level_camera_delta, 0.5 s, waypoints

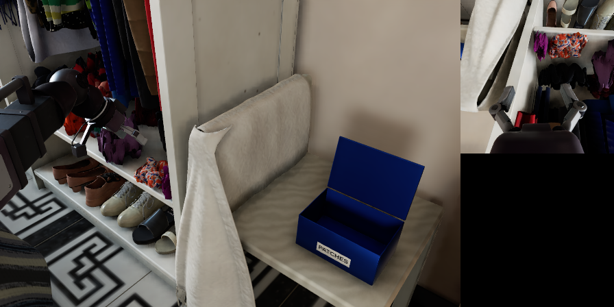R -226 474 781, 47 82 34, -75 17 64, 70. Camera 1118, 0 55 84, 100 1 0

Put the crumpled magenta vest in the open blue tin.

R500622499501500498501
